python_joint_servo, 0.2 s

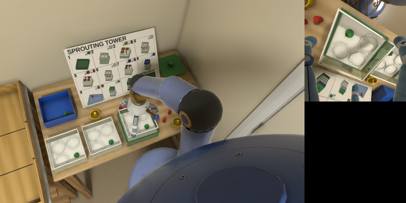R joints 1 6 10 132 -2 42 -78, 373 43 120, 0 0 -100, 5 100 0, 142, tips 0 -89 143, 77 44 142, -77 44 143. Torso joints 543. Base. Camera -35 242 1047, 42 -27 -86, -41 -91 9
arm.servo_j([0.025, 0.100, 0.173, 2.300, -0.031, 0.742, -1.354])
arm.gripper.move(0.142)
arm.move_thumb(0.000, -0.089, 0.143)
arm.move_index(0.077, 0.044, 0.142)
arm.move_middle(-0.077, 0.044, 0.143)
torso.move(0.543)
base.move(0.000, 0.000, 0.000)

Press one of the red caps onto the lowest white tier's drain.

arm.move_thumb(0.000, -0.081, 0.147)
arm.move_index(0.068, 0.039, 0.146)
arm.move_middle(-0.067, 0.038, 0.147)
